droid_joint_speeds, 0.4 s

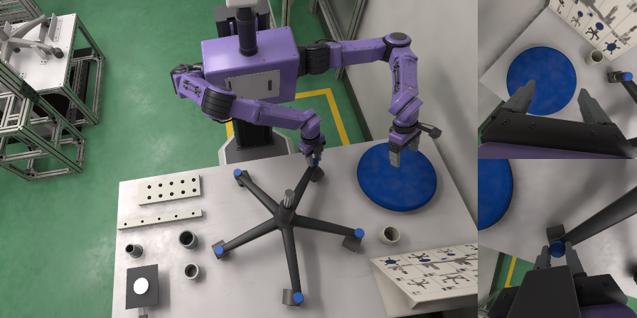R joints 122 -20 63 92 -60 -58 92, 366 196 128, 27 15 -95, 49 -87 0, 31. L joints 121 95 72 119 -72 -107 -93, 458 471 251, 36 21 -91, 50 -86 0, 84. Torso joints 655. Base. Camera 862 -68 1211, -45 -3 -89, 13 99 -9

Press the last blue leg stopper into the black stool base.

[0.01, -0.01, -0.01, 0.00, 0.00, 0.01, 0.01, 1.00, 0.00, 0.00, 0.00, 0.00, 0.00, 0.00, 0.00, 0.11, 0.000, 0.000, 0.000, 0.000]
